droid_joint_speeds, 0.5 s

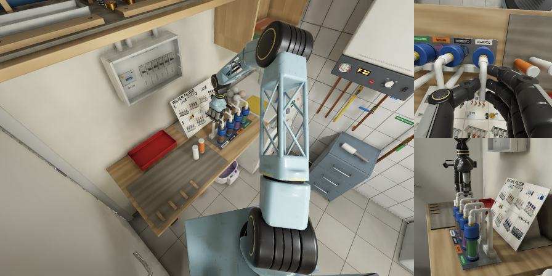R joints 17 53 22 89 -26 43 -110, 803 -37 224, 0 0 -100, -58 82 0, 4, tips 0 -15 174, 30 13 177, 0 13 177, -30 13 177. Torso joints 780. Camera 14 189 1045, 61 -12 -78, -19 -98 0

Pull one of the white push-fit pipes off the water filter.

[0.02, -0.07, 0.03, 0.00, 0.03, 0.07, -0.02, 1.00, 0.000, 0.000, 0.000, 0.000, 0.000, 0.000, 0.000, 0.000, 0.000, 0.000, 0.000, 0.000, 0.000]
